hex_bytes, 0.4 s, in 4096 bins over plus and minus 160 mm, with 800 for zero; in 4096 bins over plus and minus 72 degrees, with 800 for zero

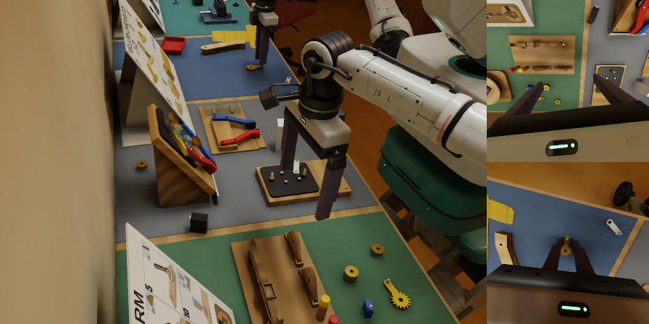R 89 660 1358, 0 100 0, 30 0 -95, 30. L 134 533 583, 0 100 0, -37 0 93, 128. Base. Camera 700, 3 64 77, 100 -5 0

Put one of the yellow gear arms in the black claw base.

8017EF846800800800C4C800800800800800800000800800800
